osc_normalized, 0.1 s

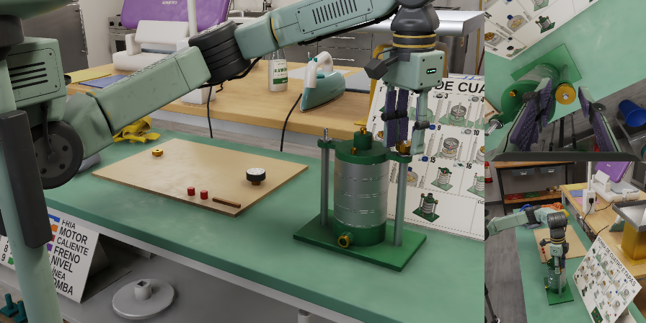R 604 -462 214, 0 0 -100, -50 -87 0, 39. Base. Camera -210 -719 495, 75 55 -36, 58 -81 -4

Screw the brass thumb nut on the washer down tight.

[0.000, 0.000, 0.000, 0.001, 0.000, 0.329, 0.35, 0.000, 0.000, 0.000]
